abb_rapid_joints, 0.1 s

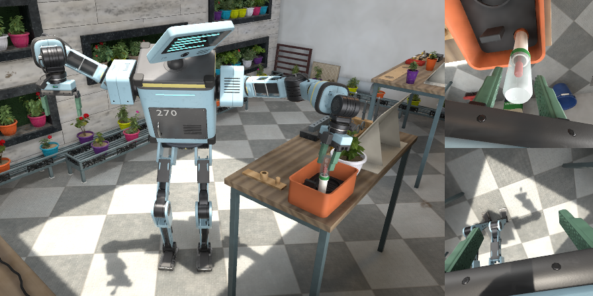R joints 14 123 30 108 124 -91 31, 418 -387 306, 0 0 -100, 0 -100 0, 110. L joints -39 126 63 42 116 -91 102, 581 573 201, 9 -19 -98, 90 43 0, 47. Torso joints 380. Base. Camera 1705 228 807, -90 -1 -44, -2 100 1
T_ROB_R: MoveAbsJ [14.4,122.5,30.3,107.9,123.7,-91.5,31.1], vmax, fine, tool0;
T_ROB_R: g_MoveTo 110.0;
T_ROB_L: MoveAbsJ [-39.2,125.5,63.3,42.5,116.4,-91.1,101.7], vmax, fine, tool0;
T_ROB_L: g_MoveTo 46.8;
Set_torso [380.0];
Set_base [0.0,0.0,0.0];

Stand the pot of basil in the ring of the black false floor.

T_ROB_R: MoveAbsJ [14.5,122.4,30.3,107.9,123.7,-91.5,31.1], vmax, fine, tool0;
T_ROB_L: MoveAbsJ [-38.0,125.9,63.2,41.4,116.3,-92.7,101.3], vmax, fine, tool0;
Set_base [0.1,0.0,0.0];
